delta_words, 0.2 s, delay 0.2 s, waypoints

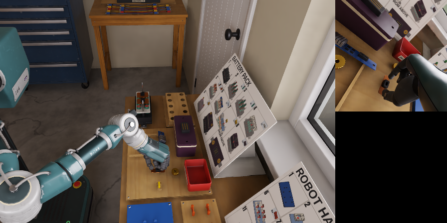R -18 733 552, 0 99 -10, 100 1 3, 15, tips 15 26 125, 15 68 126, 6 44 74, -10 40 66, -21 39 59. Camera 758, 2 65 76, 100 -2 0

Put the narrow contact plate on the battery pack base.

R right 1 down 2 close 3t500502500i500498500m500500500l500500500
